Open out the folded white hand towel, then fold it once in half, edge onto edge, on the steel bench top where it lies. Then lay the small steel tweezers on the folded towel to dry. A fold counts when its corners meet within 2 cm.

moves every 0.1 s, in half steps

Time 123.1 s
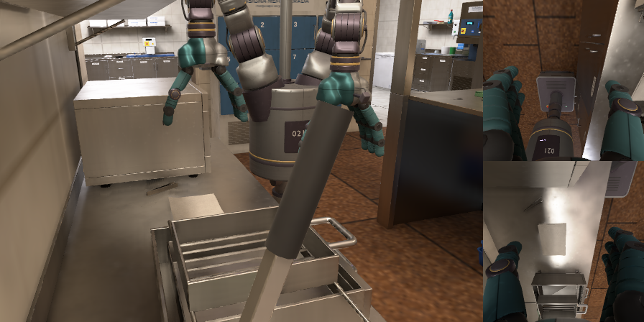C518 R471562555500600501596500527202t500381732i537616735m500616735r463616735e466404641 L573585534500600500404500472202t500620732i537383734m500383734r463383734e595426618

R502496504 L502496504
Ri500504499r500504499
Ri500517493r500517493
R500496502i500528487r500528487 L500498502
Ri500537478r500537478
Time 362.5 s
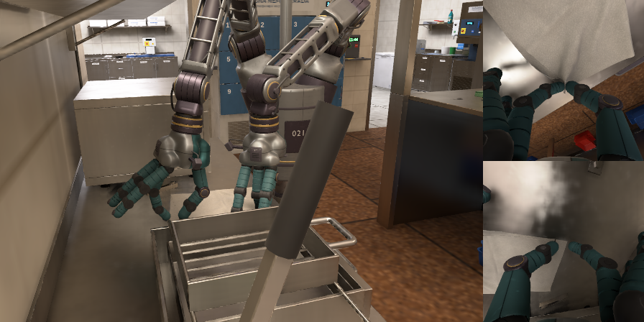C518 R451620501482598491412480457022t500474732i537664707m500524734r463664707e495447574 L516623521501600502537498593000t500519728i537356722m500491728r463356722e587483587

R502506502 L500502500t500500502i500511506m500499502r500511507
R500506502 Lt500502502i500511506m500497503r500511506
R500506502 L500502500502500500500i500511506m500496503
R500504502 L500502500506500497500t500503502i500506503m500495502r500503501
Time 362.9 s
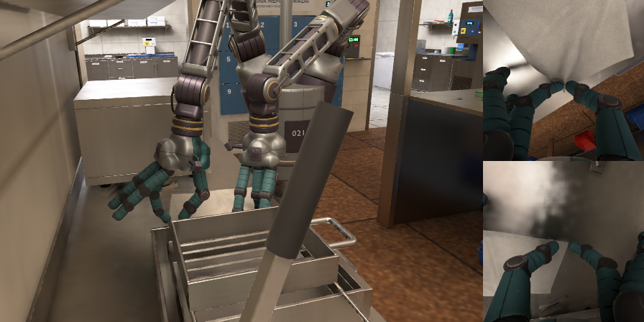C518 R451621501482598491412480457021t500475731i537664707m500524734r463664707e495448573 L516623520501600504537496593003t500520729i537369729m500488731r463368729e587483587

R500504502 L500500500508500497500i500497499m500495502r500497498
L500500500508500497500t500503502i500489494r500491495
L500500500510500497500i500485492m500495502r500487492
Rt500497502 L500498502509500495500t500502501i500485491r500485491
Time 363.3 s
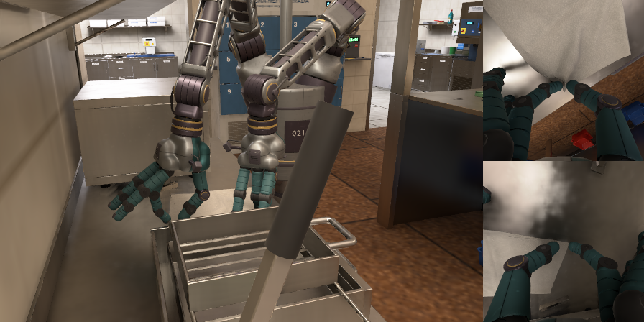C518 R451621501482598491412480457020t500475731i537664707m500524734r463664707e494448573 L516622520503600509537490592009t500522731i537357723m500485732r463358723e583488586

Li500487492r500487491
Rt500496502 Li500490493m500496502r500489493
Li500492494r500492494
Rt500495502 Li500494495r500494495
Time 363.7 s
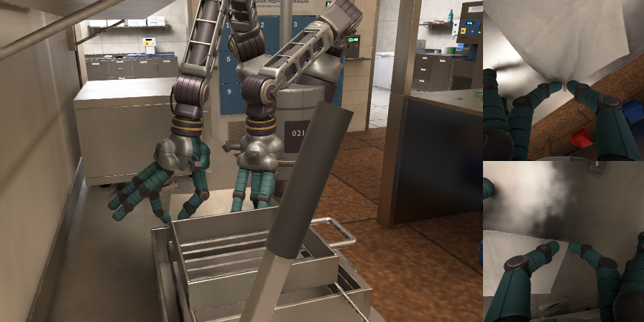C518 R451621501482598491412480457020t500475731i537664707m500524734r463664707e494448573 L516622520504599511537488592010t500523731i537345714m500485732r463345714e581490586

Li500495496m500496502r500496497
Li500496497r500496497
R494502501t500494503 Lr500498498
R490502499 Li500497497r500498498
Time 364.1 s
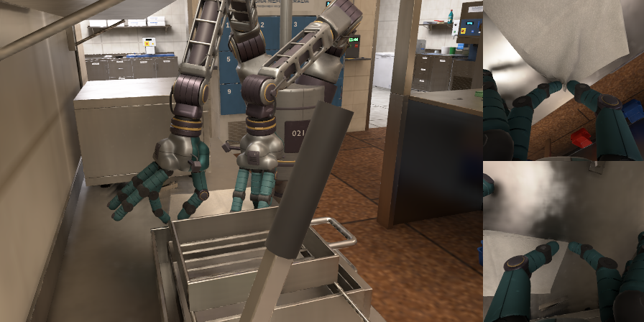C518 R450621500482598491412480457022t500474732i537664707m500524734r463664707e494448573 L516622520504599511537488592010t500523731i537340711m500484732r463343713e581490586

R486504500t500494503
R484504500 Lt500501501
R484504500
R486506500
